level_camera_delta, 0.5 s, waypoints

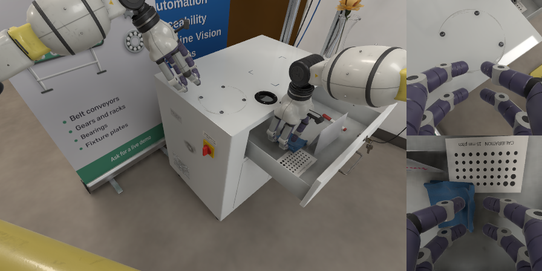R 363 685 661, 6 100 4, -77 7 -63, 32, tips 29 -29 235, 29 29 234, -29 29 235, -29 -29 234. L -54 447 746, 50 87 3, 7 0 -100, 22, tips 30 24 234, 29 -24 235, -29 -24 235, -29 24 235. Camera 1398, 0 71 70, 100 0 0

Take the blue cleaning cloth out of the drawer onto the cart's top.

R502535502500500502501t500500500i500500500m500501500r500500500 L500500500500500500501t500500500i500500500m500499500r500500500
